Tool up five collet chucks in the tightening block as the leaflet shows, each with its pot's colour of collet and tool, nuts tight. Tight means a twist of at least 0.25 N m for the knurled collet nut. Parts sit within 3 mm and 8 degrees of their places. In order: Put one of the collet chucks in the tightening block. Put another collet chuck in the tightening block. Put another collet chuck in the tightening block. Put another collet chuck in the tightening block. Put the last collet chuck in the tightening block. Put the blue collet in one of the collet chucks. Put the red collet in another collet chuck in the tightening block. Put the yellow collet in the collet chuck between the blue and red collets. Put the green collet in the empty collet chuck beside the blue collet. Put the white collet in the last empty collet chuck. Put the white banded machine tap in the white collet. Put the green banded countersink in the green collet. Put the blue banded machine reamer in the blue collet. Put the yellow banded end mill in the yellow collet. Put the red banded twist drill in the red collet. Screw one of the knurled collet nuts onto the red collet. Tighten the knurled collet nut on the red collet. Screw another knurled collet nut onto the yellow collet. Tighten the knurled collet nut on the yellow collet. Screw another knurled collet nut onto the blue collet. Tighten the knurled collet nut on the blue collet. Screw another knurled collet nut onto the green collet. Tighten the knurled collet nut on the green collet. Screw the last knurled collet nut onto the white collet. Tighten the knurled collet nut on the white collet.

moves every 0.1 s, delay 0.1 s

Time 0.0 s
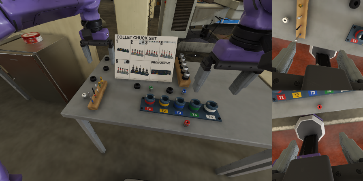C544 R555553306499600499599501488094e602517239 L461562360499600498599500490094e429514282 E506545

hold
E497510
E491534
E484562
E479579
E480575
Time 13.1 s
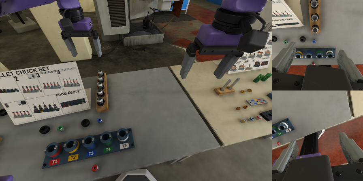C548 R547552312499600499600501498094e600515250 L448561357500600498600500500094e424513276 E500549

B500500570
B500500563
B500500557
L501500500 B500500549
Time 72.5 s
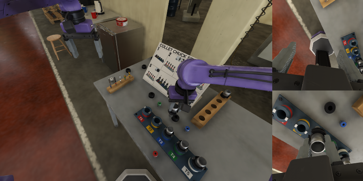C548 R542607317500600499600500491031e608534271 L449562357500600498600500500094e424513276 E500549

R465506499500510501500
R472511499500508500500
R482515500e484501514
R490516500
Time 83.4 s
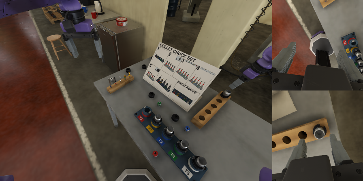C548 R645614360491599510589504546054e616556277 L449562357500600498600500500094e424513277 E500549

R500512500493509494500
R500509500495507495500
R500506499496505497503
R500504500497503498500
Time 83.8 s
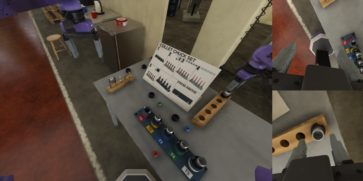C548 R645619360498600501593501536054e612557281 L449562357500600498600500500094e425513276 E500549

R500502500498501499495
hold
hold
hold
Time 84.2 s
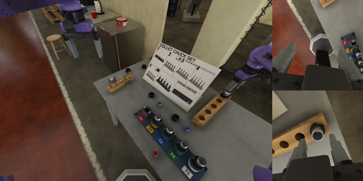C548 R646620360500600499594501534052e611558283 L449562357500600498600500500094e424513276 E500549

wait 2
R500505499
R500510499500500500503
R501518498
R501523498500500500494
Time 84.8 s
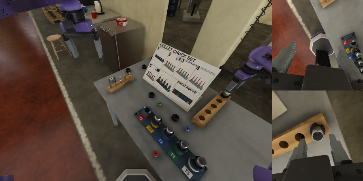C548 R646621360500600499594501534055e611558283 L449562357500600498600500500094e425513276 E500549

R501525499
R500523500
R500520500e502511500
R500515500
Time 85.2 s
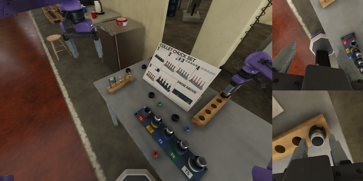C548 R646628359500600498594501534049e611561284 L449562357500600498600500500094e424513277 E500549

hold
R500504500501500500503
hold
R500500500500500500496
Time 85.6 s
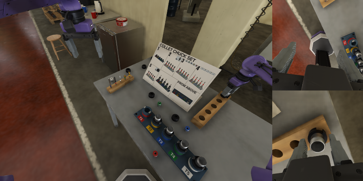C548 R646632359500600499594501534052e612563284 L449562357500600498600500500094e424513276 E500549

hold
R500500500500500500460
R500500500500500500460
R500500500500500500490
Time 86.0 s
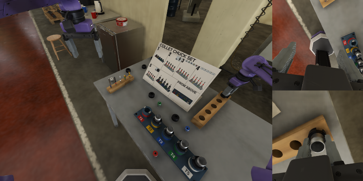C548 R646632359500600499594501534033e612563284 L449562357500600498600500500094e424513277 E500549

R500500500500500500490
R500500500500500500490
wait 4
R500496500
R500492500
R500484500
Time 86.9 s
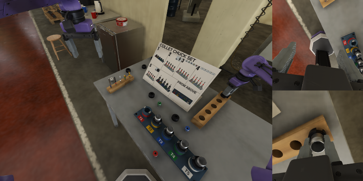C548 R646632360500600499594501534029e612563284 L449562357500600498600500500094e425513277 E500549

R499475500
R498465500
R498456499
R497449498
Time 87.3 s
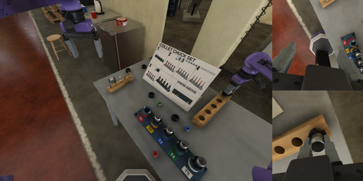C548 R646626359499600499594501534029e611560283 L449562357500600498600500500094e424513276 E500549

R494446496
R484454487500498500500
R472466476500496500500
R460480466500494500500e529482449
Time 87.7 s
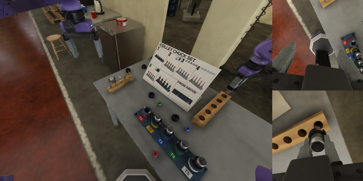C548 R644611359500600499594501534029e612554280 L449562357500600498600500500094e424513276 E500549

R453490460500493501500
R449496458500492501500
R448498458500492501500
R448499458500492501500
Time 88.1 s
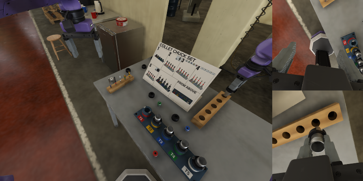C548 R634607350500600499592500539029e620549264 L449562357500600498600500500094e424513277 E500549

R449498458500493501500
R449498458499493501500e516521468
R448498458499493500500e515528474
R447498459499492500500e513533479
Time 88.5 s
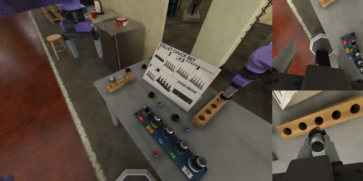C548 R616606336500600499588500547029e626553252 L449562357500600498600500500094e424513276 E500549

R446498460500492500500e510531484
R445498463500492500500e506523489
R443497466500492501500
R440497472500491501500
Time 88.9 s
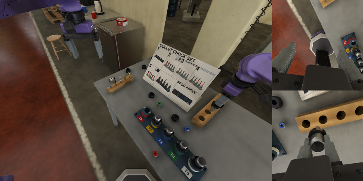C548 R599607324500600499584500554029e629563246 L449562357500600498600500500094e424513276 E500549

R438497479500491501500
R436498488500490500500
R435499496500490500500
R435499505500490500500
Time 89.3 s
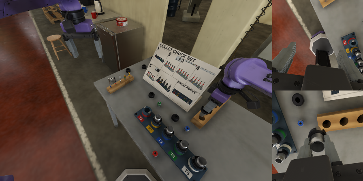C548 R584606318500600499580501561029e628559248 L449562357500600498600500500094e424513277 E500549

R435500511500490501500
R436501514500490501500
R436501516500489501500
R436500516500489501500
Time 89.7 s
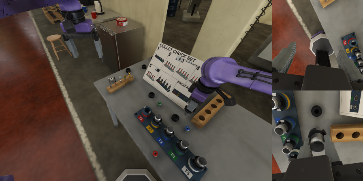C548 R562606320501600499572501569029e620545261 L449562357500600498600500500094e424513276 E500549

R435498517500489501500e454476545
R436497517500490500500e453482543
R437497517500490500500
R440498516500490501500
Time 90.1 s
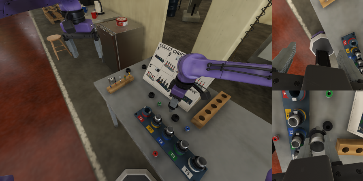C548 R543607326501600498564501577029e607536275 L449562357500600498600500500094e424513276 E500549

R444498515500491501500
R449500514501492501500
R455502513501492501500e463502524
R464508510
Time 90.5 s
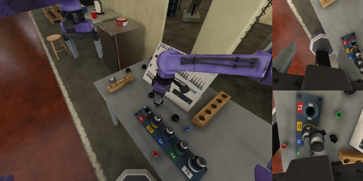C548 R526606331501600498556501583029e593534285 L449562357500600498600500500094e425513276 E500549

R472513508500495501500
R483517505
R491518503
R496516501
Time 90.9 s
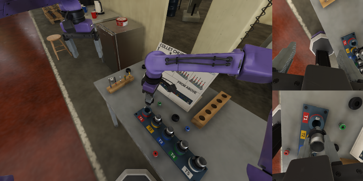C548 R516610335501600499551501586029e585535291 L449562357500600498600500500094e425513276 E500549

R498512500
hold
hold
R500500499
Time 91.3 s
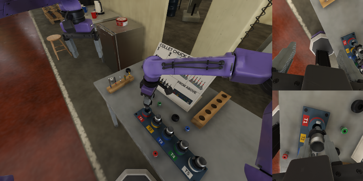C548 R515614335500600499551501586029e584537293 L449562357500600498600500500094e424513276 E500549

hold
hold
hold
R501503499
R501508498
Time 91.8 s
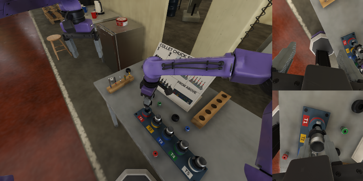C548 R515615335500600499551501586029e584537293 L449562357500600498600500500094e424513276 E500549

R502516497
R502521497e501510506
R501524498e500512507
R501523499e500512507
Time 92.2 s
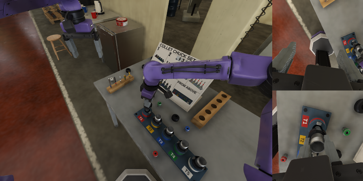C548 R516620335500600499551501586029e584539294 L449562357500600498600500500094e425513276 E500549

R500519500e499510506
R500513499
R500507499
R500503499
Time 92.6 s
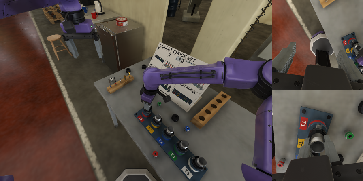C548 R516627335500600499551501586029e584543296 L449562357500600498600500500094e424513276 E500549

hold
hold
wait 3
R500500500
R500501500
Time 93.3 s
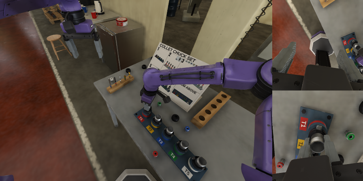C548 R516627334500600499551501586029e584543296 L449562357500600498600500500094e424513276 E500549

R500502500
R501503500
R501503500
R501503500
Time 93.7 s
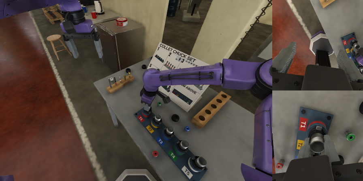C548 R516629335500600499551501586029e584543296 L449562357500600498600500500094e424513276 E500549

R500503500
R500504500
R500505500
R500504500
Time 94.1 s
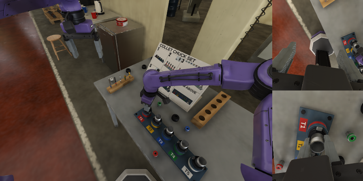C548 R516630335500600498551501586029e584544297 L449562357500600498600500500094e425513277 E500549

R500503500
R500504500
R500506500
R500499501
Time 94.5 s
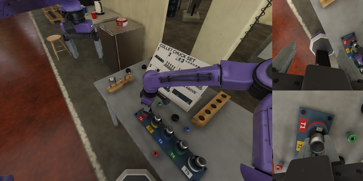C548 R516631335500600499551501586029e583544297 L449562357500600498600500500094e424513277 E500549

hold
hold
hold
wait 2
R500499500501500500521
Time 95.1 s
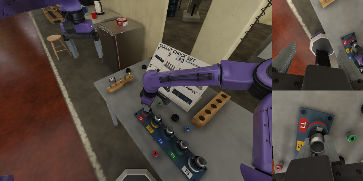C548 R516631335500600498551501586029e583544297 L449562357500600498600500500094e424513277 E500549

R500501500
R500501500
hold
hold
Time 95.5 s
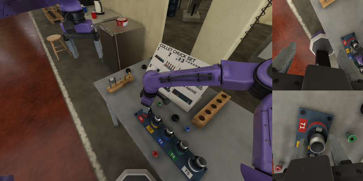C548 R516631335500600499551500586050e583544297 L449562357500600498600500500094e424513276 E500549

R500497500
R500491500
R500482500
R501473499500500499503
R509469495500502499500
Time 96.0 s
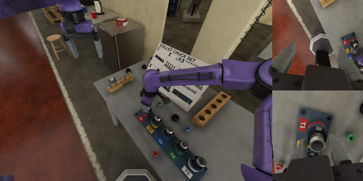C548 R516629335500600499551500586050e584543296 L449562357500600498600500500094e424513276 E500549

R522469490500506500497e523485481
R536478483500510500500e535488475
R547489479500513500496e543494471
R553500476500515500500e545498469
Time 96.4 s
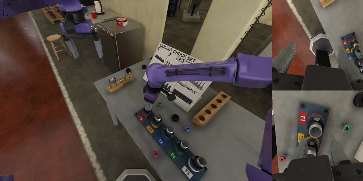C548 R521620332501600500555500584049e589538291 L449562357500600498600500500094e425513276 E500549

R555505474499516500500e547502466
R555507474499516500500e547506463
R556508473499516500500e547510459
R557507473499516499500e547515456
